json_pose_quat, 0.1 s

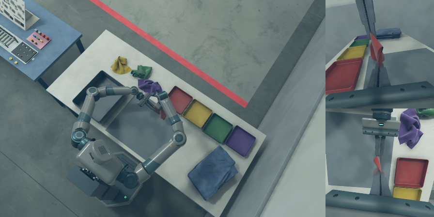R 675 -61 1016, 0 0 -100, 100 -7 0, 3. L 666 -16 913, 0 -91 -42, -100 -1 0, 5. Base. Camera 52 -410 2976, 30 16 -94, 59 -81 5
{"right": {"position": [0.675, -0.061, 1.016], "rotation": [0.000, 0.730, 0.684, -0.002], "gripper": 0.003}, "left": {"position": [0.666, -0.016, 0.913], "rotation": [0.379, 0.598, -0.594, 0.380], "gripper": 0.005}, "base": [0.000, 0.000, 0.000]}

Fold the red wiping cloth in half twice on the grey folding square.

{"right": {"gripper": 0.004}, "left": {"position": [0.666, -0.014, 0.909], "rotation": [0.379, 0.598, -0.595, 0.380], "gripper": 0.008}}
